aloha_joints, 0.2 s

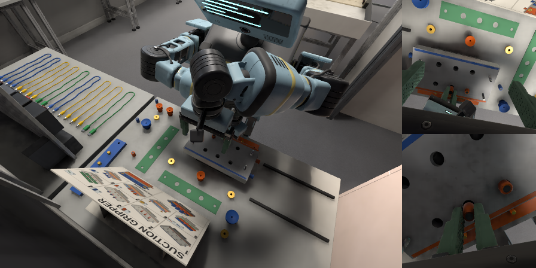R joints 134 3 -95 100 104 -84 115, 392 65 108, 0 -1 -100, -33 -94 1, 14. L joints 147 6 -91 56 -67 107 -127, 562 43 308, 0 0 -100, 0 -100 0, 110. Torso joints 380. Base. Camera 820 155 729, -52 -25 -82, -47 88 3
[2.563, 0.109, -1.590, 0.977, -1.175, 1.864, -2.215, 1.00, 2.338, 0.052, -1.661, 1.745, 1.819, -1.467, 2.002, 0.13, 0.380, 0.000, 0.000, 0.000]

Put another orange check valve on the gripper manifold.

[2.563, 0.109, -1.590, 0.978, -1.175, 1.864, -2.215, 1.00, 2.320, 0.050, -1.676, 1.750, 1.798, -1.454, 2.008, 0.07, 0.380, 0.000, 0.000, 0.000]
